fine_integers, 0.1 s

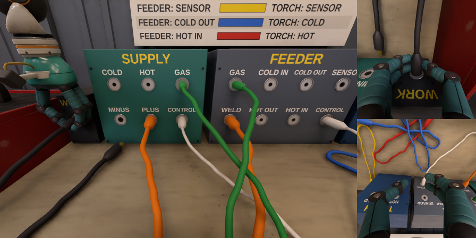R 368 -439 239, 21 4 -98, -16 99 1, 34, tips 0 -26 146, 12 25 147, -12 25 146. L 493 261 78, 8 0 -100, 4 100 0, 17, tips 0 18 145, 12 -17 146, -12 -16 145. Base. Head 0 23. Camera 198 0 211, 92 0 -39, 0 -100 0
36841,-43946,23891,-2393,29186,351,3384,0,-2587,14576,1151,2495,14690,-1151,2519,14617,49321,26135,7797,655,30632,-28,1739,0,1793,14486,1151,-1668,14611,-1152,-1644,14516,0,0,0,14,3979

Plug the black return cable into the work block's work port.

37063,-43949,23804,-2394,29208,356,3400,0,-2650,14554,1152,2518,14643,-1152,2479,14635,50493,26137,7920,654,30452,-22,288,0,-1408,12686,1152,831,13411,-1152,756,13516,-8,0,-2,22,3973
